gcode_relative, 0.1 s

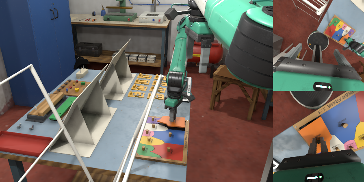R 349 -279 49, 1 1 -100, 63 78 1, 13. L 396 63 473, 0 0 -100, 0 -100 0, 110. Base. Camera 666 756 735, -12 -89 -45, -99 13 0

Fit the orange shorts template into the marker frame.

T1 G91 G1 X-0.2 Y0.0 Z-0.9 A0.5 B-0.2 C-0.3 S0.3
